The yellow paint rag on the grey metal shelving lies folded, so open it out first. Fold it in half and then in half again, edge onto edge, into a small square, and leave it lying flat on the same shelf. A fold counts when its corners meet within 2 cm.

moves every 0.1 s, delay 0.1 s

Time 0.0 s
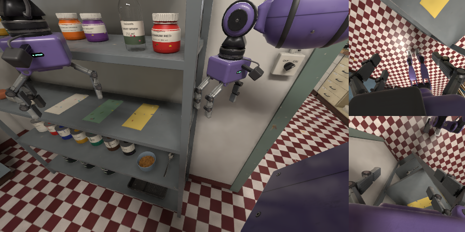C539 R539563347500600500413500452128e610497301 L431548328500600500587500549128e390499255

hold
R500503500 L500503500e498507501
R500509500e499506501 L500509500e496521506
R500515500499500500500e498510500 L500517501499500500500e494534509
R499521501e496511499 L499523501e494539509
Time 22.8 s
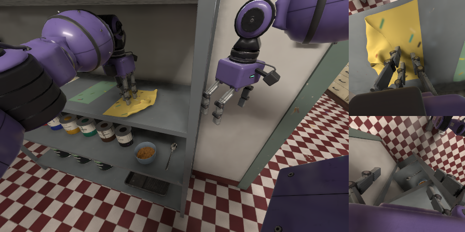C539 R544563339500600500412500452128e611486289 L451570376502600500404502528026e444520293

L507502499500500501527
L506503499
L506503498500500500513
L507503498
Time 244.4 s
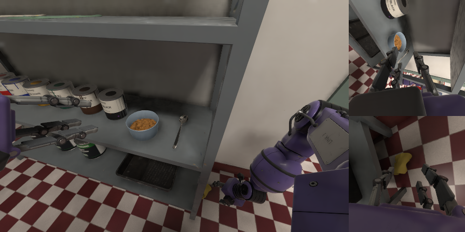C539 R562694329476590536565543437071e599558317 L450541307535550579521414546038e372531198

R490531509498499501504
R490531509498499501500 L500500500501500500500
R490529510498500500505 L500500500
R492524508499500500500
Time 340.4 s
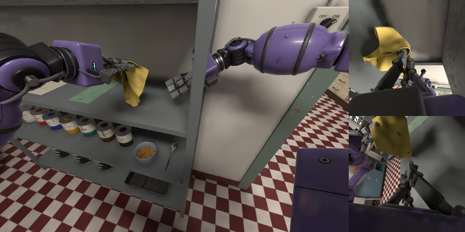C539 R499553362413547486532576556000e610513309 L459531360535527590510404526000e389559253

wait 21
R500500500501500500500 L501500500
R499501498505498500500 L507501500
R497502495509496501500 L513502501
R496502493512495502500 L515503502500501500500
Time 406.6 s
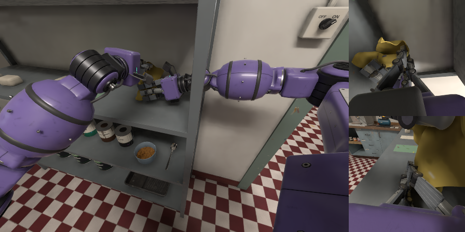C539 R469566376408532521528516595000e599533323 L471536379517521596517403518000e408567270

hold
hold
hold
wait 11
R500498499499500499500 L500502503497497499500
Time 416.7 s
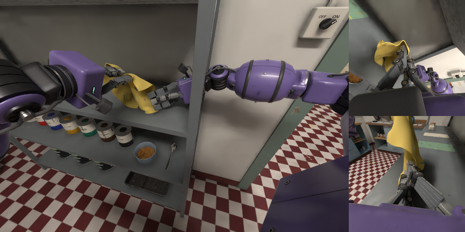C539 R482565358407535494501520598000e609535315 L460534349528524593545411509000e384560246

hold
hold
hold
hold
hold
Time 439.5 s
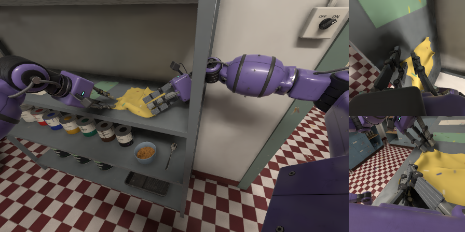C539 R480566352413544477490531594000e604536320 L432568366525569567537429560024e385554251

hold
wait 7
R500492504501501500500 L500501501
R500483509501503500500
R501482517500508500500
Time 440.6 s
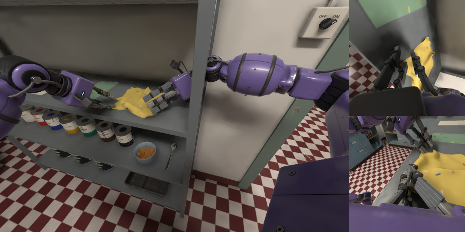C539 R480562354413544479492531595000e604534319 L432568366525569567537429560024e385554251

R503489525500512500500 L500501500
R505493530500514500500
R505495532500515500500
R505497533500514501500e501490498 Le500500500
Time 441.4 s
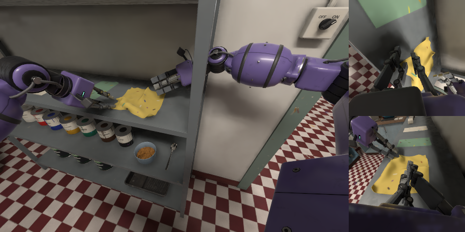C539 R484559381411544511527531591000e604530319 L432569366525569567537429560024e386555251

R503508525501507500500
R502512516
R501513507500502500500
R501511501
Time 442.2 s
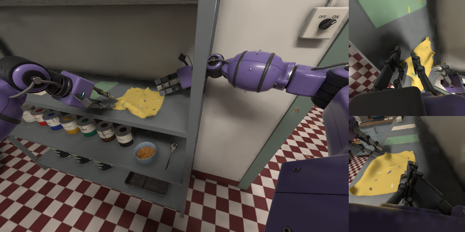C539 R485566388412544517533531589000e602534321 L432569366525569568537429559024e386555251

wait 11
R501502500 L500501499
R503502501 L499501497
R504502502 L498501496
R504502502 L498501497
R504502502 L498501497
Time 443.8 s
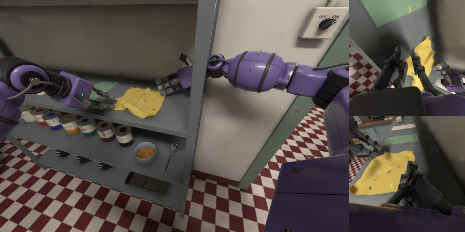C539 R487566389412544517533531589000e603534321 L432569364525569568537428559024e385555250

R505502502 L498501497
R505501502 L498501497
R504501502 L498501497
R504501502 L498501496
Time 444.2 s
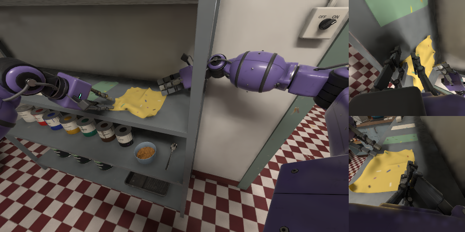C539 R488566389412544517533531589000e603534320 L431569363525569568537429559024e384555248

R504501502 L498500496
R504501501 L498500497
R503501501 L498500497
R502501501
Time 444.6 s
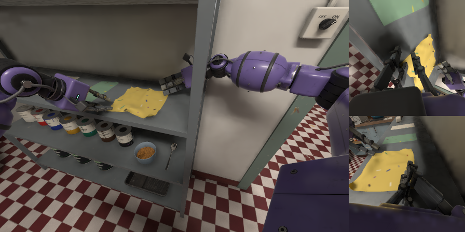C539 R490566390412544517533531589000e604534319 L430569361525569568537429559024e383555247

hold
hold
hold
hold
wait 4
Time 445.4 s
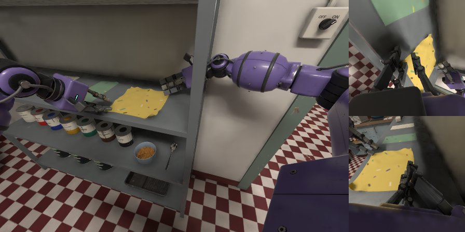C539 R491566390412544517533531589000e604534319 L430569361525569568537429560024e383555247

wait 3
L506492502
L512484504
L522483505
L530489506
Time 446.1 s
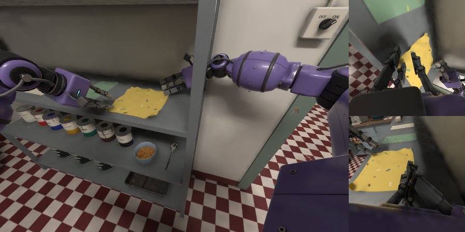C539 R491566390412544517533531589000e604534319 L436564362525569567537429560026e385552251

L534492507
L535494506
L536495505
L536496504
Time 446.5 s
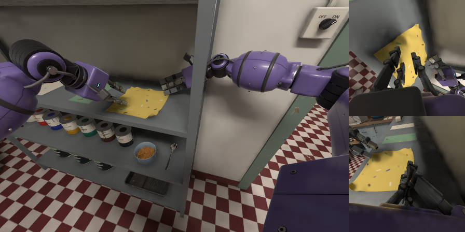C539 R491566390412544517533531589000e604534319 L451561365525569567537429560026e391551260

L536498501
L536500497
L536502495
L536503495
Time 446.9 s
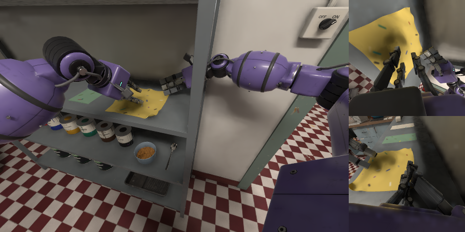C539 R491566390412544517533531589000e604534319 L467560364525569567537429560026e397551267

L532507495
L525510495
L515513496
L506514498
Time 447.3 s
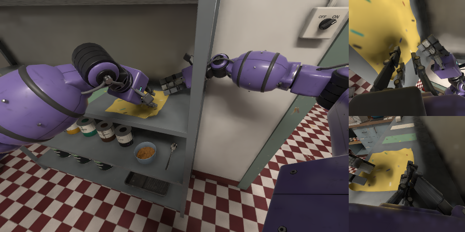C539 R491566390412544517533531589000e604534319 L478564362525569568537429560026e402553271

L501512499
L499508500
L499506500
L499505500
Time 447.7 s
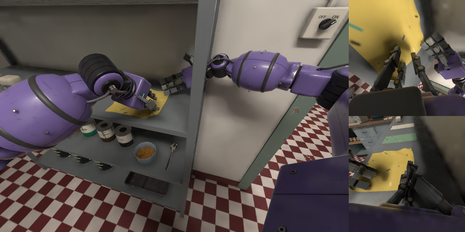C539 R491566390412544517533531589000e604534320 L478568362525569568537428559025e402556270

R499501499 L499504499
R498501496 L499502497
R498501493 L498501494
R498502491 L497501492
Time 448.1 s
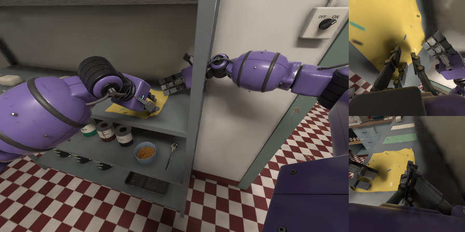C539 R490566389412544517533531589000e604533319 L478569360525569568537429559024e401556269

R497502490 L497501490
R496502489 L497501489
R496502489 L497501489
R497502488 L496501489
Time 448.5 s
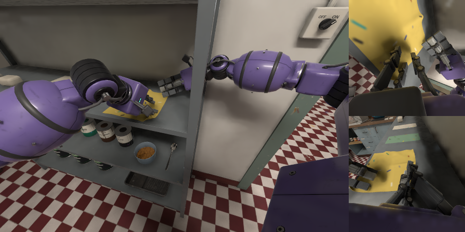C539 R489566384412544518533531589000e606531318 L476569355525569568537428559024e398557266

R497502488 L496501489
R497502489 L497501490
R497502490 L497501491
R497502491 L497501492
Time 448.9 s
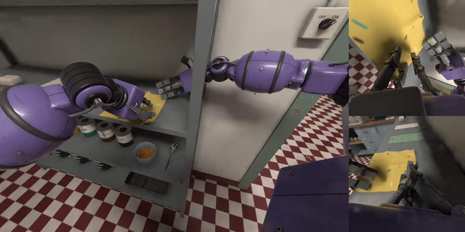C539 R487566379412544518533531589000e607528316 L475569351525569568537428559024e395557263

R498502495 L498500495
R499502498
hold
hold
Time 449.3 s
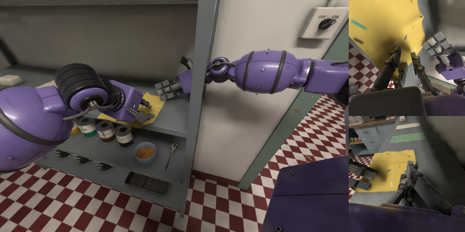C539 R487566378412544517533531589000e607528316 L474569349525569567537429560024e395557262

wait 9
L500499498
L500496495
L500496492
L500498490
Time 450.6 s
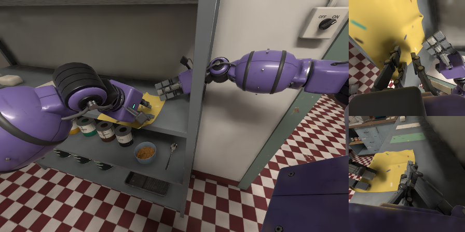C539 R487566378412544517533531589000e607528316 L474568347525569567537429560025e394556261

L500501489
L500501489
L500501489
L500501489
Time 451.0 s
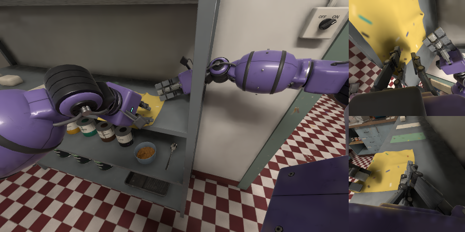C539 R487566378412544517533531589000e607528316 L475567343525569568537428559025e392557259

L500502489
L500502490
L501504491
L500507493
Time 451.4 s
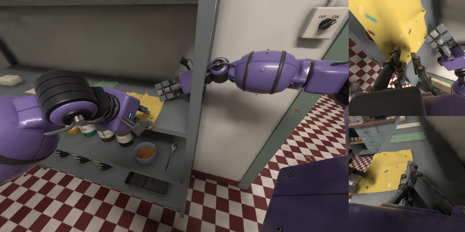C539 R487566378412544517533531589000e607528316 L475568338525569568537428559025e391557257

L500510495
L500511496
L501508498
hold
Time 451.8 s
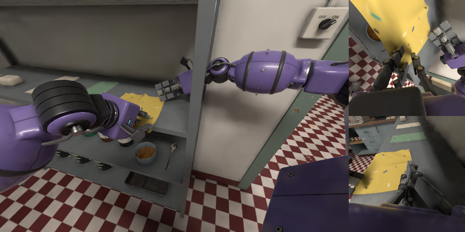C539 R487566378412544517533531589000e607528316 L474571336525569568537428559023e390559256

hold
hold
hold
hold
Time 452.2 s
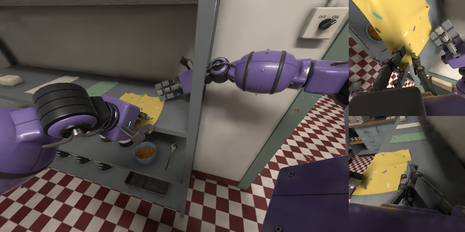C539 R487566378412544517533531589000e607528316 L474571335525569568537429559023e390559255

R500501501
hold
hold
R500501501
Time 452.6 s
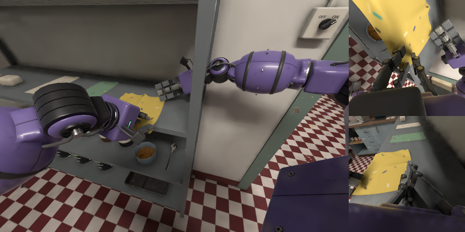C539 R487566378412544517533531589000e607528316 L474571335525569568537429559023e390559256

hold
hold
hold
hold
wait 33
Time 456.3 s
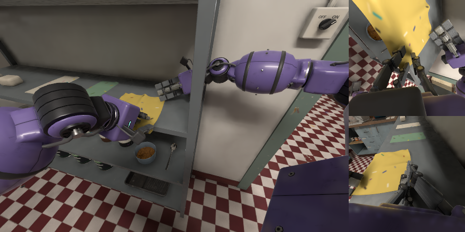C539 R487566378412544517533531589000e607528316 L474571335525569568537429559023e390559256

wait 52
L500501501
L496496498
L491490494501501499503
L484487492503502497500
L478489491505503495508
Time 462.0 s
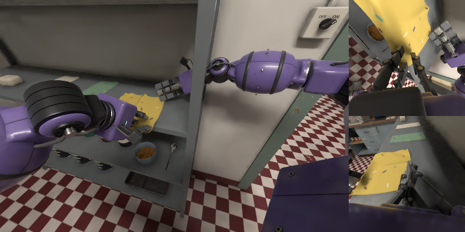C539 R487566378412544517533531589000e607528316 L472568333527568568537427558025e386558250

L475496492509502493500
L475504493512499492513
L476508493513497491500
L477509494513497490500
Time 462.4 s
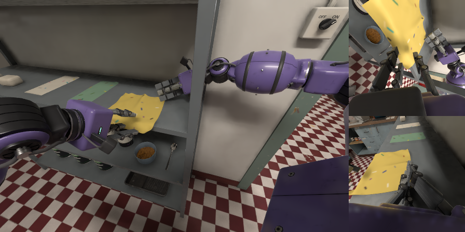C539 R487566378412544517533531589000e607528316 L461568330534555577529416547039e379565229

L480512496514496491500
L484513498514494491503
L489513501513494492500
L492512502511494494500
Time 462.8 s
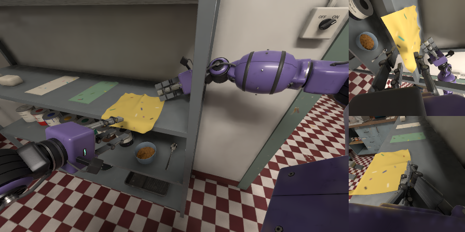C539 R487566378412544517533531589000e607528316 L453572328534533588514406530042e381579211

L495508502506496496500
hold
hold
hold
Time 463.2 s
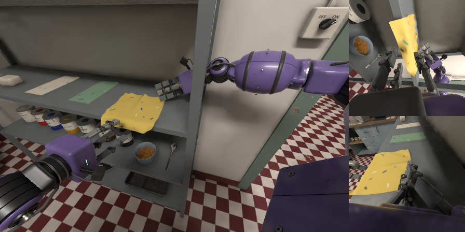C539 R487566378412544517533531589000e607528316 L451575329532525592508403523042e384585207

L500500500
hold
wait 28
L501501500501500500508
L503504501501499500500
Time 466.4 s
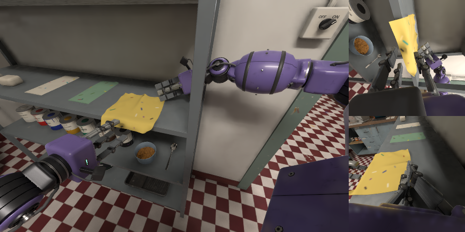C539 R487566378412544517533531589000e607528316 L451575329532524592508403523042e384585207

L505507502502498499500e516524500
L508508507503496499500e529540503
L509508512504494499500e540547508
L510505516504493499500e544544513
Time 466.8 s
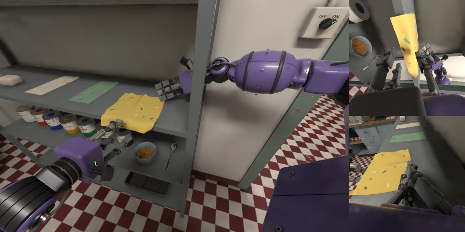C539 R487566378412544517533531589000e607528316 L454578332527520594506402519050e395600209

L509503516502493499500e541535516
L506499513501495500500e529521515
L503495509501498500496e516510511
L501493503e505502507
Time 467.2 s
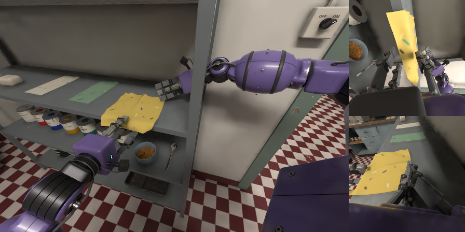C539 R487566378412544517533531589000e607528316 L457578337520518596504402517050e408610215

L500492499500500500492e499498504
L499490496e497497503
L498490495500500500496
L499491494
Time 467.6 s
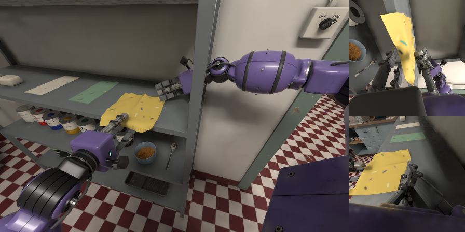C539 R487566378412544517533531589000e607528316 L457574336520517596504402517038e407609216

L499492494
L499493496
L500495498
L500498499
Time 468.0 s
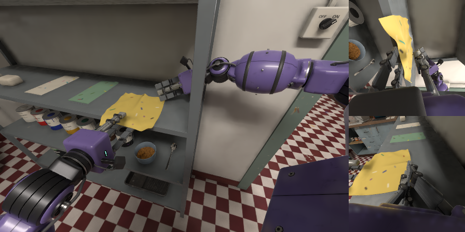C539 R487566378412544517533531589000e607528316 L457571334520517596504402517038e406608217

L500499500500500500497
hold
hold
L500501500
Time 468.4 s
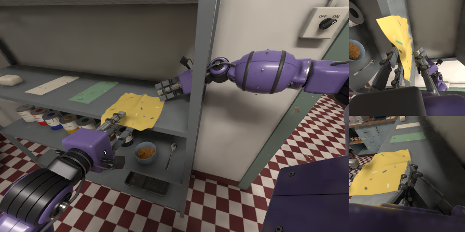C539 R487566378412544517533531589000e607528316 L457570334520517596504402517038e406608217

hold
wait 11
L500500501500500500493
L500500502500500500485
L500501502
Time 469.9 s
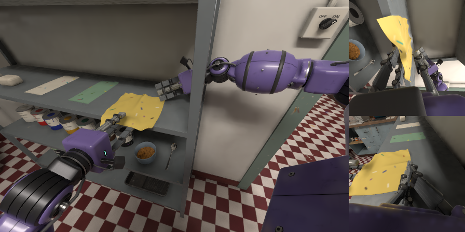C539 R487566378412544517533531589000e607528316 L457570334520517596504402517035e406608217

L500503501500500500477
L500504500
L500504500500500500486
L500504500
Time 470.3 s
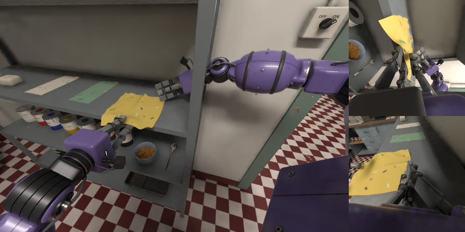C539 R487566378412544517533531589000e607528316 L457572334520517596504402517010e406608216

L500504499500500500494
L500504499
L500504499
L500504499
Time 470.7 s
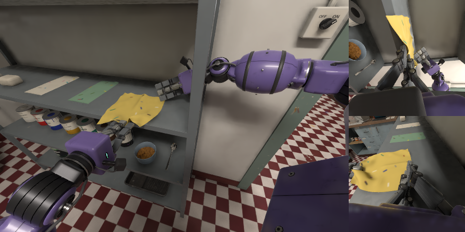C539 R487566378412544517533531589000e607528316 L457573334520517596504402517000e407609214

L499503499
L499502500
L500501500
hold
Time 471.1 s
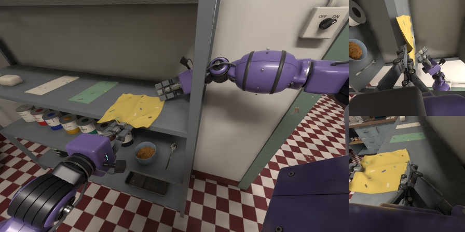C539 R487566378412544517533531589000e607528316 L456574334520517596504402517000e407609213

hold
hold
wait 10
L500499501499500500500
L500493501496500500500
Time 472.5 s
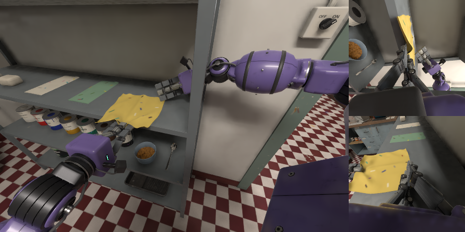C539 R487566378412544517533531589000e607528316 L457574334520518596504402517000e407609214

L500487503493500501500
L501483506492500502500
L502481508491500502500
L502482510489500502500
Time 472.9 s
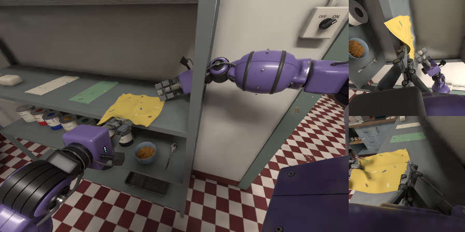C539 R487566378412544517533531589000e607528316 L457568335520527594506404527000e402601227

L502483511489500503500
L503484513489500503500
L504485514489500502500
L504486516490500502500
